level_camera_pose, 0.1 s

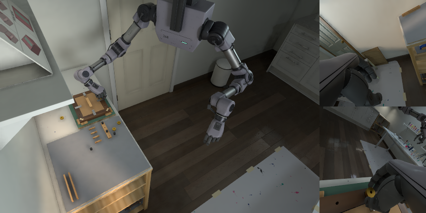R -355 1078 1057, 3 100 -2, 98 -3 -18, 21, tips 15 28 124, 22 65 125, 5 64 125, -11 40 66, -27 38 59. L 349 939 634, -1 100 0, 47 1 88, 34, tips 15 -23 124, 23 -71 125, 5 -71 125, -11 -40 66, -27 -38 60. Base. Camera 1142, 6 73 68, 100 -8 0
R411770514503600498598497482021t500500500i500500500m500500500r500500500l500500500 L587735408499600500547501588034t500500500i500500500m500500500r500500500l500500500 B500500500

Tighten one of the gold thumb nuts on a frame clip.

R411769514503600500599497486016t500499500i500495500m500495500r500500499 L587735409499600500547501588034m500500499l500500499
